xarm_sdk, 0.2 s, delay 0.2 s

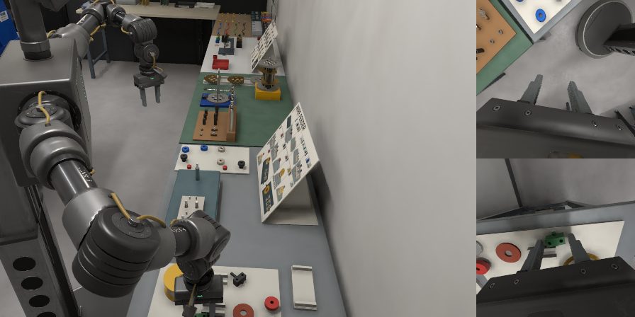R 336 -491 883, 0 0 -100, -97 24 0, 48. L 360 400 1063, 0 0 -100, -94 -34 0, 50. Camera 212 -1030 1705, 30 78 -54, 94 -33 4
right.set_servo_cartesian([335.7, -490.8, 883.2, 179.9, 0.1, -104.2])
right.set_gripper_position(368)
left.set_servo_cartesian([359.7, 400.3, 1063.3, 179.9, 0.0, -70.0])
left.set_gripper_position(388)

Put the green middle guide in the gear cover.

right.set_servo_cartesian([335.9, -491.0, 879.5, 180.0, 0.1, -104.2])
right.set_gripper_position(322)
left.set_servo_cartesian([359.8, 400.5, 1063.2, 179.9, 0.0, -70.0])
